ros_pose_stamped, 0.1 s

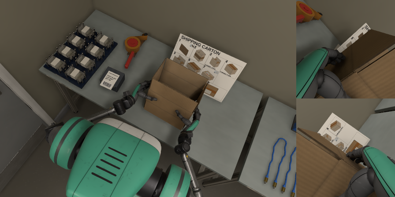R 469 -151 1011, 73 67 -14, 66 -74 -14, 96, tips 15 -11 122, 21 108 123, 4 107 125, -12 107 121, -27 102 103. L 493 58 1008, 51 -85 -14, -84 -52 16, 96, tips 15 12 122, 21 -104 124, 4 -106 125, -12 -107 122, -28 -104 102. Base. Camera -67 -82 2122, 41 12 -91, 44 -90 8
right_pose: {position: {x: 0.4687, y: -0.1512, z: 1.0106}, orientation: {x: -0.723, y: -0.224, z: -0.590, w: 0.282}}
right_gripper: {position: 0.0960}
right_thumb: {thumb_x: 0.0151, thumb_y: -0.0112, thumb_z: 0.1225}
right_index: {index_x: 0.0212, index_y: 0.1079, index_z: 0.1233}
right_middle: {middle_x: 0.0042, middle_y: 0.1066, middle_z: 0.1248}
right_ring: {ring_x: -0.0125, ring_y: 0.1070, ring_z: 0.1212}
right_little: {little_x: -0.0274, little_y: 0.1022, little_z: 0.1030}
left_pose: {position: {x: 0.4925, y: 0.0581, z: 1.0080}, orientation: {x: 0.684, y: -0.320, z: 0.542, w: 0.369}}
left_gripper: {position: 0.0960}
left_thumb: {thumb_x: 0.0150, thumb_y: 0.0123, thumb_z: 0.1219}
left_index: {index_x: 0.0209, index_y: -0.1044, index_z: 0.1241}
left_middle: {middle_x: 0.0036, middle_y: -0.1059, middle_z: 0.1252}
left_ring: {ring_x: -0.0125, ring_y: -0.1073, ring_z: 0.1217}
left_little: {little_x: -0.0280, little_y: -0.1044, little_z: 0.1021}
base: {forward: 0.0000, left: 0.0000, turn_left: 0.000}

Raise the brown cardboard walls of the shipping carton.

right_pose: {position: {x: 0.4638, y: -0.1421, z: 0.9939}, orientation: {x: -0.682, y: -0.248, z: -0.631, w: 0.275}}
right_gripper: {position: 0.0888}
right_thumb: {thumb_x: 0.0152, thumb_y: -0.0076, thumb_z: 0.1235}
right_index: {index_x: 0.0214, index_y: 0.1107, index_z: 0.1214}
right_middle: {middle_x: 0.0051, middle_y: 0.0813, middle_z: 0.1256}
left_pose: {position: {x: 0.4865, y: 0.0528, z: 0.9919}, orientation: {x: 0.642, y: -0.344, z: 0.584, w: 0.359}}
left_gripper: {position: 0.0878}
left_thumb: {thumb_x: 0.0148, thumb_y: 0.0070, thumb_z: 0.1232}
left_index: {index_x: 0.0211, index_y: -0.0910, index_z: 0.1271}
left_middle: {middle_x: 0.0046, middle_y: -0.0909, middle_z: 0.1262}
left_ring: {ring_x: -0.0127, ring_y: -0.1068, ring_z: 0.1218}
left_little: {little_x: -0.0279, little_y: -0.1046, little_z: 0.1025}
